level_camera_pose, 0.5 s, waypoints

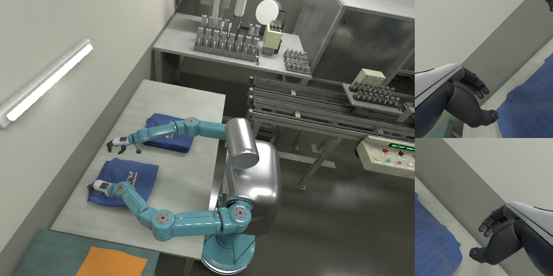R -414 1118 869, -41 91 -3, -91 -41 -6, 35, tips 15 22 124, 21 72 125, 4 71 125. L -425 1120 601, -40 91 10, 88 41 -23, 35, tips 15 -21 124, 21 -72 125, 4 -72 125. Base. Camera 1219, 9 73 68, 99 -13 0
R396779467459591497409459494035t500500500i500500500m500500500 L394780400460591510588541477035t500500500i500500500m500500500 B500500500

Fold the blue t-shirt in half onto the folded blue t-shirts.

R405773468474596496404474487035m500501500 L402773397475596508592526471035t501500500
